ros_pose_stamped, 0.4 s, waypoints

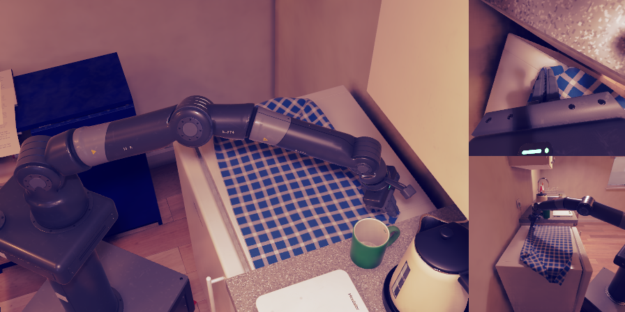R 364 -834 874, 15 -40 -90, -98 4 -18, 3. Camera -564 -896 2038, 59 33 -74, 44 -90 -5
pose: {position: {x: 0.3640, y: -0.8335, z: 0.8735}, orientation: {x: 0.663, y: -0.716, z: 0.203, w: 0.083}}
gripper: {position: 0.0027}

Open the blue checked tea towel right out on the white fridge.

pose: {position: {x: 0.3656, y: -0.8344, z: 0.8731}, orientation: {x: 0.667, y: -0.710, z: 0.206, w: 0.089}}
gripper: {position: 0.0297}
